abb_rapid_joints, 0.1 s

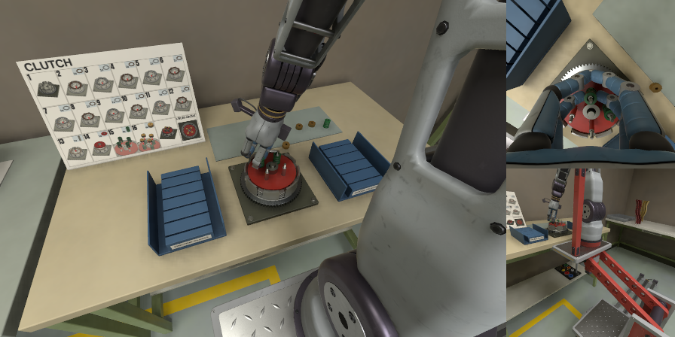R joints 2 9 139 25 25 22, 667 29 959, 17 17 -97, 69 -72 0, 0, tips 18 -4 146, 18 7 146, -18 15 146, -18 -16 146. Torso joints 406. Base. Head -19 49. Camera 287 165 1374, 62 -21 -76, -32 -95 0
MoveAbsJ [2.1,8.8,138.8,24.6,24.7,22.1], vmax, fine, tool0;
g_MoveTo 0.0;
Set_thumb [18.2,-4.3,146.1];
Set_index [18.4,6.9,146.0];
Set_middle [-18.4,15.1,145.8];
Set_ring [-18.4,-15.5,145.8];
Set_torso [406.3];
Set_base [0.0,0.0,0.0];
Set_head [-18.9,49.1];

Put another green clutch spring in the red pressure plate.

MoveAbsJ [2.1,9.0,138.9,25.0,24.3,21.8], vmax, fine, tool0;
Set_thumb [18.2,-13.3,146.1];
Set_index [18.4,12.9,146.0];
Set_middle [-18.4,15.1,144.8];
Set_ring [-18.4,-15.5,144.8];
